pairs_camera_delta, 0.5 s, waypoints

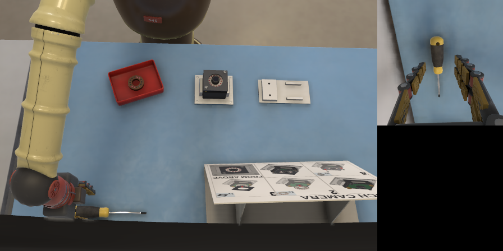R -268 205 927, 5 35 93, -1 -93 35, 60. Base. Camera 1029, 1 -35 -94

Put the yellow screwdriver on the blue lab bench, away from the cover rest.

position x=+14 y=-77 z=-40 rotation rx=+0.3 ry=+0.2 rz=-0.1 grip=+15 | base forward=+0 left=+0 turn_left=+0.0
